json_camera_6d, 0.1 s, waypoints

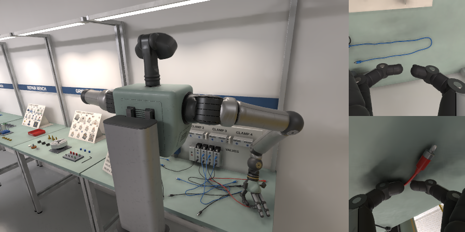R 398 486 1008, -14 99 -2, 43 5 -90, 8, tips 0 -13 128, 23 97 133, 0 12 130, -23 99 133. L -313 156 1500, 10 93 35, -66 -20 72, 11, tips 0 15 129, 23 -101 130, 0 -14 131, -23 -101 130. Base. Camera 793, -5 -95 -31
{"right": {"position": [0.398, 0.486, 1.008], "rotation": [0.892, 0.133, 0.433, 0.431, 0.045, -0.901], "gripper": 0.008, "thumb": [0.000, -0.013, 0.128], "index": [0.023, 0.097, 0.133], "middle": [0.000, 0.012, 0.130], "ring": [-0.023, 0.099, 0.133]}, "left": {"position": [-0.313, 0.156, 1.500], "rotation": [-0.740, 0.304, -0.600, -0.664, -0.195, 0.722], "gripper": 0.011, "thumb": [0.000, 0.015, 0.129], "index": [0.023, -0.101, 0.130], "middle": [0.000, -0.014, 0.131], "ring": [-0.023, -0.101, 0.130]}, "base": [0.000, 0.000, 0.000]}

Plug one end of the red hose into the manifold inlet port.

{"right": {"position": [0.397, 0.486, 1.009], "rotation": [0.894, 0.138, 0.427, 0.425, 0.044, -0.904], "gripper": 0.012, "thumb": [0.000, -0.016, 0.129], "index": [0.023, 0.103, 0.129], "middle": [0.000, 0.014, 0.130], "ring": [-0.023, 0.103, 0.129]}, "left": {"position": [-0.313, 0.156, 1.499], "rotation": [-0.740, 0.304, -0.600, -0.664, -0.195, 0.722], "gripper": 0.012, "thumb": [0.000, 0.016, 0.129], "index": [0.023, -0.103, 0.129], "middle": [0.000, -0.014, 0.131], "ring": [-0.023, -0.103, 0.129]}, "base": [0.001, 0.000, 0.000]}
